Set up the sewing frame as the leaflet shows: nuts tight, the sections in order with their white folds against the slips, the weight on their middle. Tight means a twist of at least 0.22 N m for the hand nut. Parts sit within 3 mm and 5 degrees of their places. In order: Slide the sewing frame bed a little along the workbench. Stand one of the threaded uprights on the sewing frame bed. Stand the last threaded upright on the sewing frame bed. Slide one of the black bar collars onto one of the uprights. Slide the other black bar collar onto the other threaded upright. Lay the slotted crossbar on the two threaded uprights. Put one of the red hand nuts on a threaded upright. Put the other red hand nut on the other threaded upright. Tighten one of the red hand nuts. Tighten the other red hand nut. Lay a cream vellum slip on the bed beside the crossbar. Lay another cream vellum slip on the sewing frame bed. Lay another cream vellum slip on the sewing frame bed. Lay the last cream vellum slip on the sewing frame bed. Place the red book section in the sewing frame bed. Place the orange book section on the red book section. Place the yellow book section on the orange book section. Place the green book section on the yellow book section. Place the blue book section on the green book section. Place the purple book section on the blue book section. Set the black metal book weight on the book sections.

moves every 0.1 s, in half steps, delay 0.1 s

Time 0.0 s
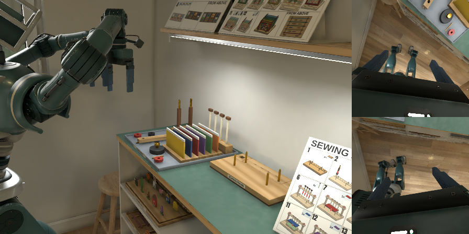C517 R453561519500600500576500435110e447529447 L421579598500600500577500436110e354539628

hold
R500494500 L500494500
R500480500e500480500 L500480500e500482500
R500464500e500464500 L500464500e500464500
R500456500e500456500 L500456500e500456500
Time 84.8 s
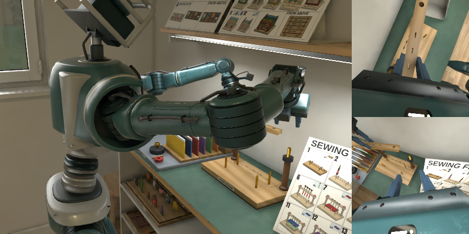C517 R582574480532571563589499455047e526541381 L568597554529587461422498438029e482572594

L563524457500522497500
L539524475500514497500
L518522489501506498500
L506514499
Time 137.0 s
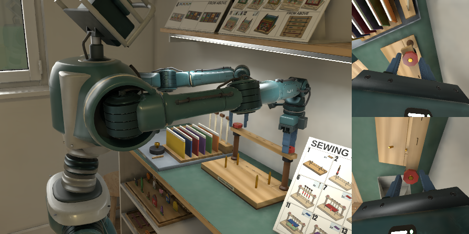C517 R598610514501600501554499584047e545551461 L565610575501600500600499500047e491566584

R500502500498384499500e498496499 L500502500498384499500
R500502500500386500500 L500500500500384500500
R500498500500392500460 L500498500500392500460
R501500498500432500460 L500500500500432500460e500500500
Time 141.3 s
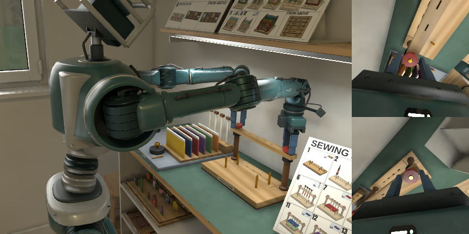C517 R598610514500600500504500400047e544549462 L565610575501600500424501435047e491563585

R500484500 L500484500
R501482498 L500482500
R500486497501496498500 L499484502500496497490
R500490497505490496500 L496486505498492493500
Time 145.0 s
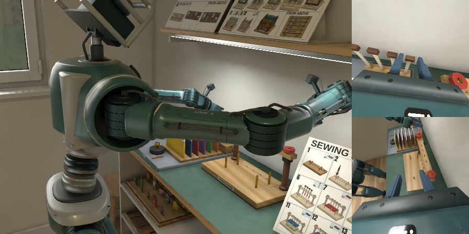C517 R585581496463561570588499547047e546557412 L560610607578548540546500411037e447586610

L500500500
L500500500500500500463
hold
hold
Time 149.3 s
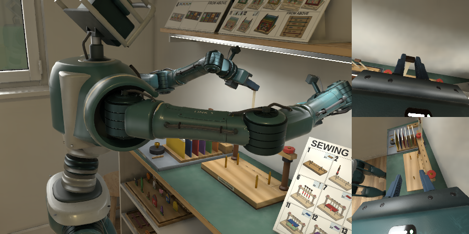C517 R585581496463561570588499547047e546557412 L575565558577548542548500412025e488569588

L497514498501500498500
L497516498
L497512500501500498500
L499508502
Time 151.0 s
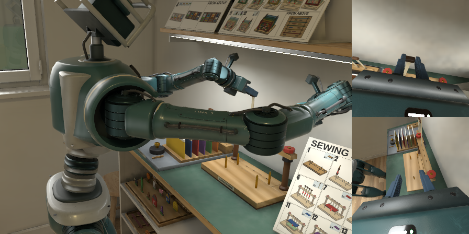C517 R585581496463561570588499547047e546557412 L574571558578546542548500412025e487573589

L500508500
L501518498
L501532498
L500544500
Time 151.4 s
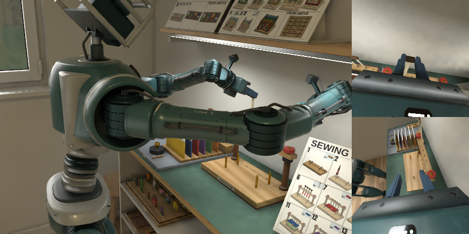C517 R585581496463561570588499547047e546557412 L574573558578546542548500412025e486574588

L502556501
L503566502e488528503
L503572502e486530502
L502570501e487530500
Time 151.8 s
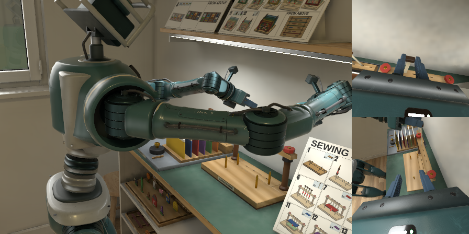C517 R585581496463561570588499547047e546557412 L574585558578546542548500412025e484580589

L500568500e486530499
L500564500499500502500e487528498
L500548500e491520498
L500530500
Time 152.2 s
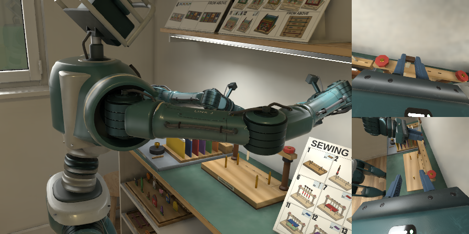C517 R585580496463560570588499547047e546557412 L575599558578547542548500412025e481586589

L498514499
hold
L500500500
hold
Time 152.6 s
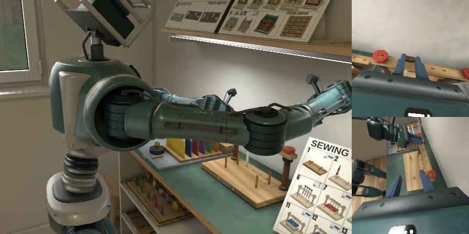C517 R585581496463561570588499547047e546557412 L575604558578547542548500412025e480588588

hold
L500500500501500498500
hold
L502502501501500498500
hold
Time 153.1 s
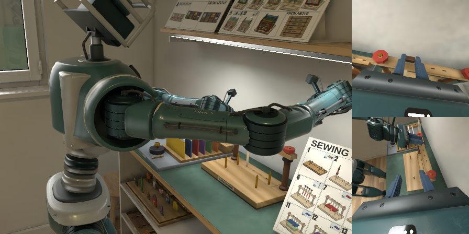C517 R585581496463561570588499547047e546557412 L575604558578546542548500412025e480588588

L499506502
L499510502
L500512500
L500512500
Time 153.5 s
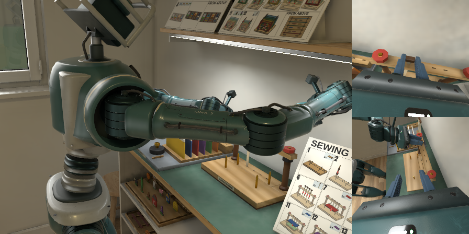C517 R585581496463561570588499547047e546557412 L575605558578546543548500412025e480589588

L500508500
hold
hold
L500504500
L500508500
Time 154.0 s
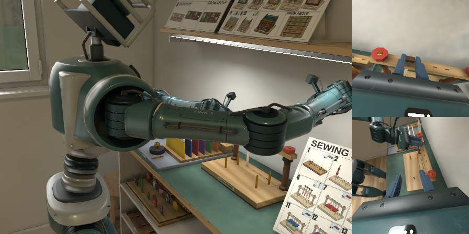C517 R585581496463561570588499547047e546557412 L575607558578546543548501412025e480590588

L500510500
L500508500
hold
L500502500500500500515
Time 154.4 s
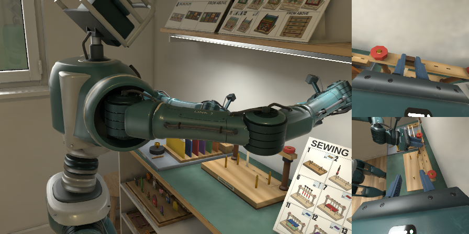C517 R585581496463561570588499547047e546557412 L575608558578546543548500412025e479590588

L500500500500500500512
hold
hold
hold
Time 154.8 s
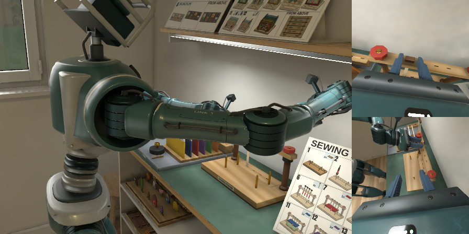C517 R585581496463561570588499547047e546557412 L575608558578546543548500412037e479591588

L500492500
L502484501
L502480501
L499482502
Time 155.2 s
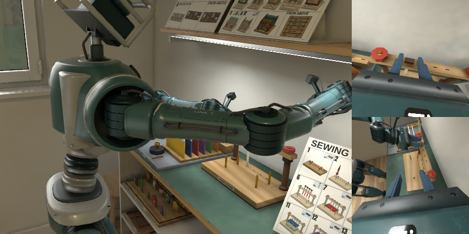C517 R585581496463561570588499547047e546557412 L575606558578546543548500412037e479590588

L496486509
L490490520
L481488538e475486534
L474484558
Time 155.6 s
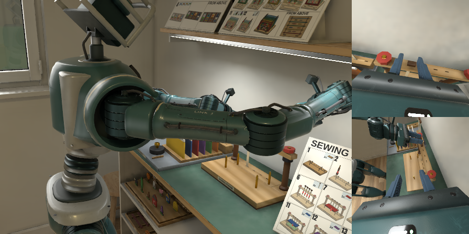C517 R585581496463560570588499547047e546557412 L573603561578546542548500412037e478589590

L469482572499502502500
L464484581
L462486587e433478555
L462492587499500502500
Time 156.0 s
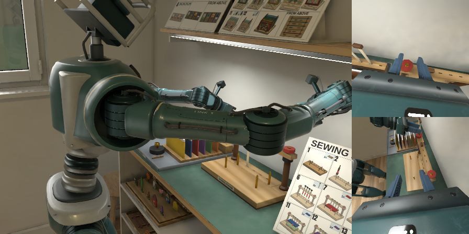C517 R585581496463560570588499547047e546557412 L566599577578546541547500412037e467585601

L461502588
L459510587
L459518587499500502500
L462522584e424478528
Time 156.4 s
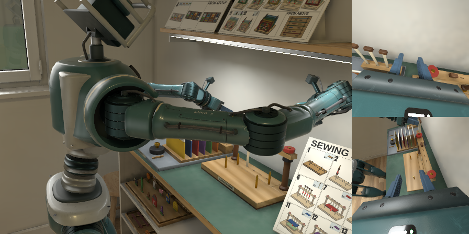C517 R585581496463560570588499547047e546557412 L557600596578547541547500412037e451581610

L465524576
L471524566499500502500
L481518546
L487510528
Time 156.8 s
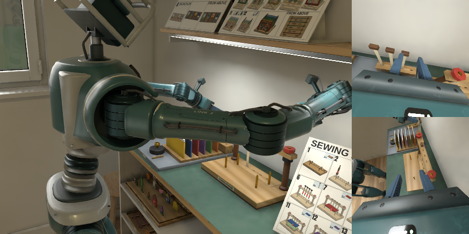C517 R585581496463561570588499547047e546557412 L549605612578548541547500411037e437578615

hold
L498502503
hold
hold
L505502504
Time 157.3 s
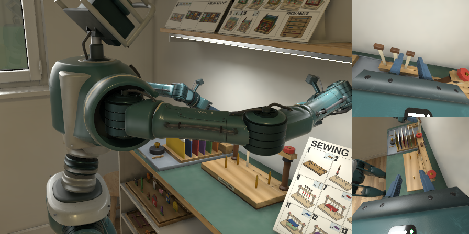C517 R585581496463561570588499547047e546557412 L548606614578548540546500411037e434577615

L512506507
L522512511500502500500
L528516513
L524514511
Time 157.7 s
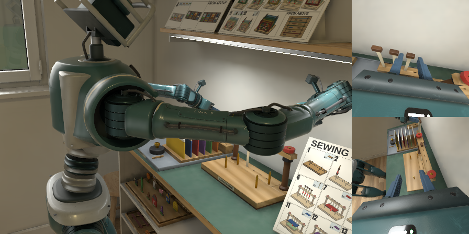C517 R585581496463561570588499547047e546557412 L551608616578549540546500411037e436578615

L517510508503500500500
hold
hold
hold
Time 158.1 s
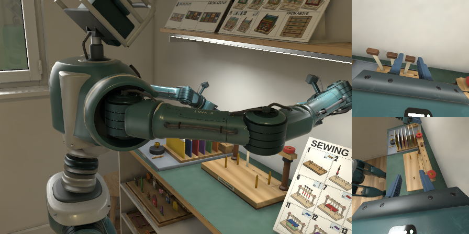C517 R585581496463561570588499547047e546557412 L554610618578548540546501411037e439580614

L500500500500500500463
hold
hold
hold
hold
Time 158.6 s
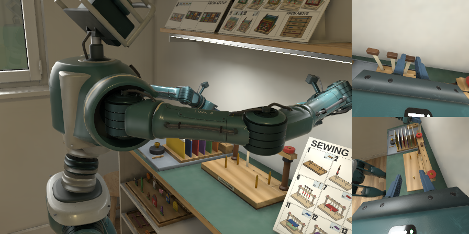C517 R585581496463561570588499547047e546557412 L554610618578548540546501411025e439580614

hold
L500494500
L500486500
L500476500
L500470500
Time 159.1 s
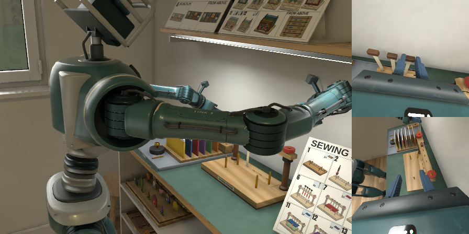C517 R585581496463561570588499547047e546557412 L554609617578548540546501411025e439579614

L500466500
L500466500
L500468500
L500474500e502484504
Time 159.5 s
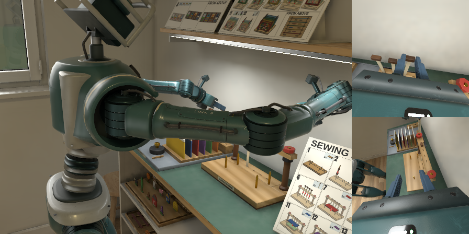C517 R585581496463561570588499547047e546557412 L554602617578548540546501411025e439577615

L500482500
hold
hold
hold
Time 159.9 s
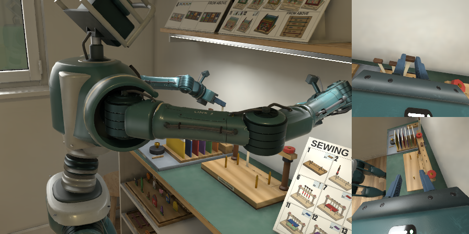C517 R585581496463561570588499547047e546557412 L554598617578548540546501411025e439574615

L501490496
L501476486
L497460465
L491450446
L489442432
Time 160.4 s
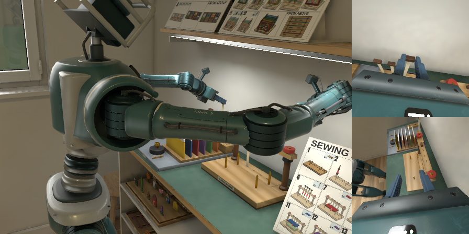C517 R585581496463561570588499547047e546557412 L554593614578548540546501411025e440573615

L488438423
L486438419500498500500
L489440419e551480489
L495440416
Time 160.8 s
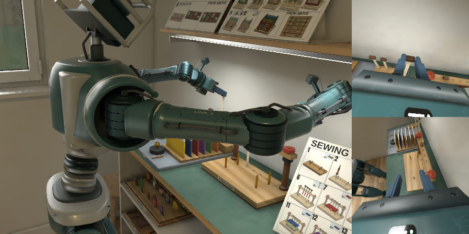C517 R585581496463561570588499547047e546557412 L551580597578548541546501411025e447571614

L505446414
L518454413
L531458413
L546470419e589478445
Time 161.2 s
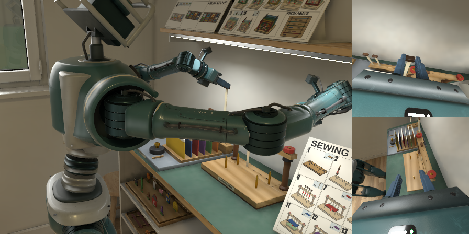C517 R585581496463561570588499547047e546557412 L552568578578548541546501411025e463567609

L559480422500498497500e583480440
L571488426e578486433
L575494431e569486432
L571504439e558492433
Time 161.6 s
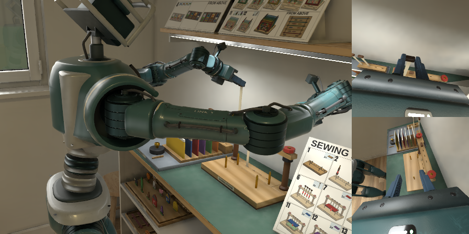C517 R585580496463561570588499547047e546557412 L565563562577547542548500412025e482563596

L563506447e545492444
Re500502500 L543512463
L523514480
hold
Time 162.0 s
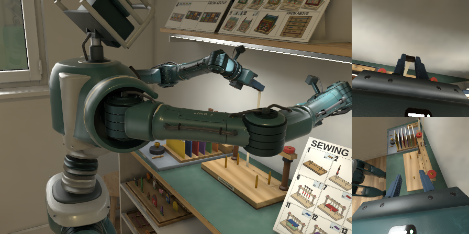C517 R585581496463561570588499547047e546557412 L578564550577547542548500412025e492561584

L501506498500500500500
hold
hold
L499506502
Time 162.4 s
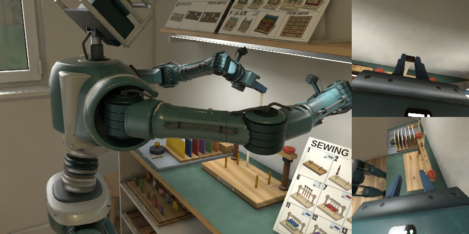C517 R585581496463561570588499547047e546557412 L579565549578547542548500412025e493561583

L497514500503500500500
L497518498
L497516498501500498500
L498510499
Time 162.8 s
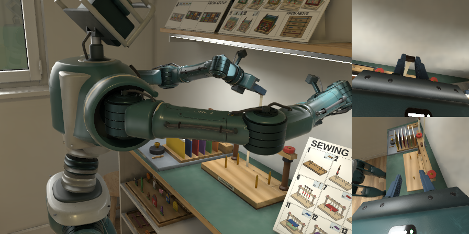C517 R585581496463561570588499547047e546557412 L579567549578546543548501412025e492563583

hold
hold
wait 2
L500502500
L500504500
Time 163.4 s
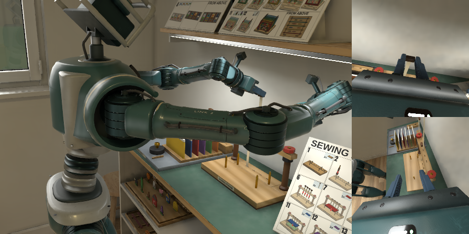C517 R585581496463561570588499547047e546557412 L579569549578546543548501412025e492564583

L500506500
L500506500
L500506500
L500508500
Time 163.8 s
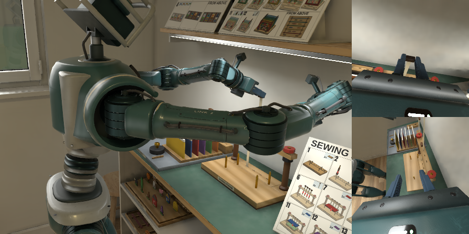C517 R585581496463561570588499547047e546557412 L579570549578546543548501412025e492564583

hold
hold
L502504501
L502500501
L502496501
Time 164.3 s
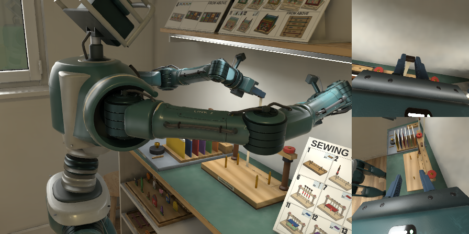C517 R585581496463561570588499547047e546557412 L579570549578545543548501412025e492564583

L499494502
hold
L498500499
L500506500
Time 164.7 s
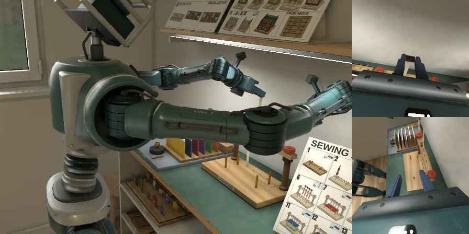C517 R585581496463561570588499547047e546557412 L579569549578546543548501412025e492564583

L500508500
L500508500
L500506500
L500504500
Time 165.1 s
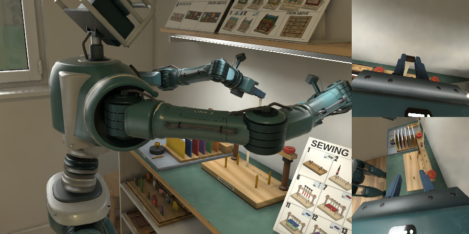C517 R585581496463561570588499547047e546557412 L579570549578546543548501412025e492565583

hold
hold
hold
L500510500
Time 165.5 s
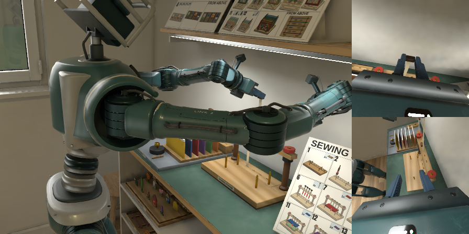C517 R585581496463561570588499547047e546557412 L579571549578546543548501412025e492565583

L500520500
L500534500
L500544500
L502558501
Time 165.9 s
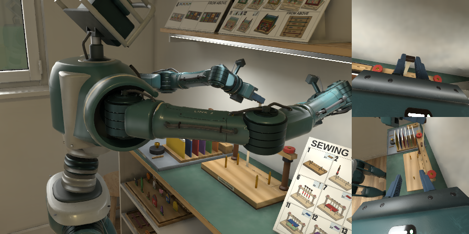C517 R585581496463561570588499547047e546557412 L579576549578546543548501412025e491567583

L500566503
L500572503e492530501
L500568503
L502568501
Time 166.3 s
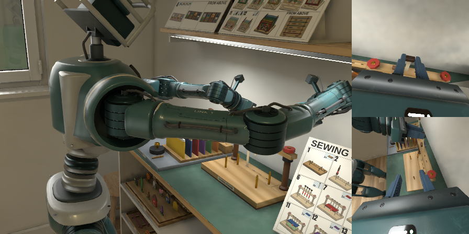C517 R585581496463561570588499547047e546557412 L579591549578546543548501412025e490574584

L502564501
L499548502
L497530500
L499514502502498501500
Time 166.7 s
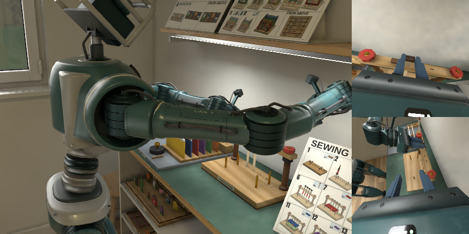C517 R585581496463561570588499547047e546557412 L579602549578546542547501412025e488581583

hold
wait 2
L499500502500500500500
L502500501
L502502501501500498500
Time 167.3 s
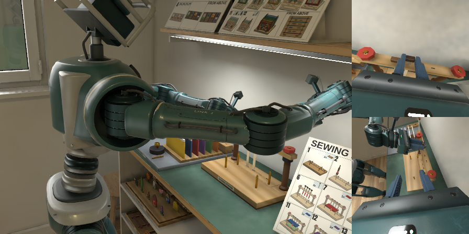C517 R585581496463560570588499547047e546557412 L579604549578546543548501412025e488582583

hold
L499506502
L499510502
L500512503e503496500
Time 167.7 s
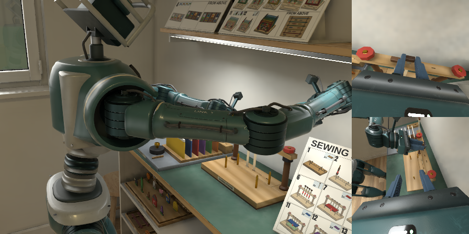C517 R585581496463560570588499547047e546557412 L579605549578545543548501412025e487582583

L502512501e503496500
Le501500498
hold
hold
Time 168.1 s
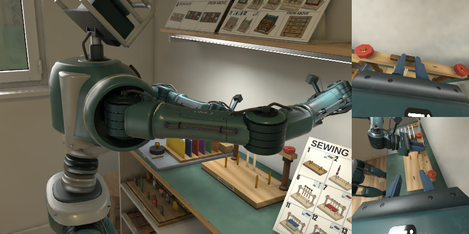C517 R585581496463561570588499547047e546557412 L579606549578545543548501412025e488582583

R500500500 L499500502
L499502502
L499504502
L499508502
L500510503
L500510503
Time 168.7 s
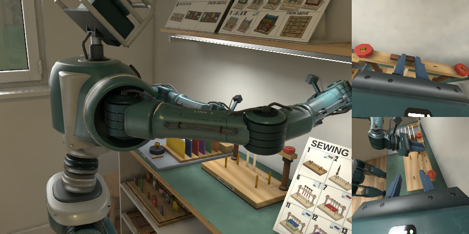C517 R585581496463560570588499547047e546557412 L579607549578545543548501412025e487583583

hold
L499504502500498500514
L499502502500498500505
hold
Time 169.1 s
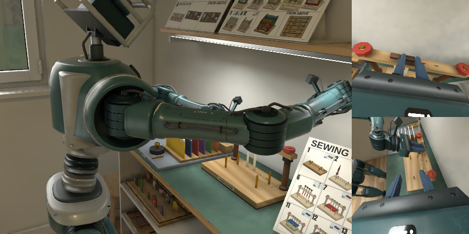C517 R585581496463560570588499547047e546557412 L579608549578545543548501412025e487584583

hold
L501500498502500501503
hold
L501498498
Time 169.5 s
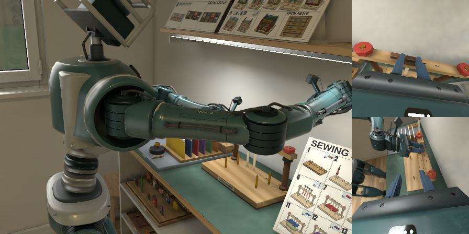C517 R585581496463561570588499547047e546557412 L579609549578545544548501412031e487584582

L501490498
L501482498
L498480499
L499482502498500499504
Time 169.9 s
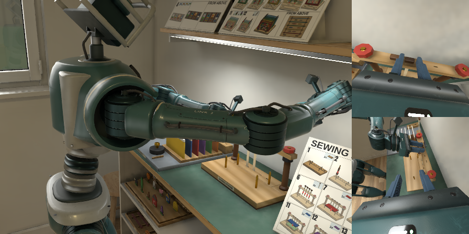C517 R585581496463561570588499547047e546557412 L579607549578545544548502412033e488583582

L496488512
L488490526
L477488548499502502500
L467486570e454484561
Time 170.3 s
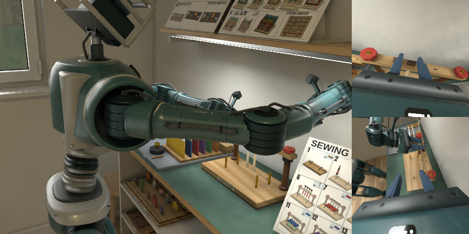C517 R585581496463560570588499547047e546557412 L578603552578545544548501412037e486582585

L461482585e443478569
L459480591
L456484595499500502500
L454488598
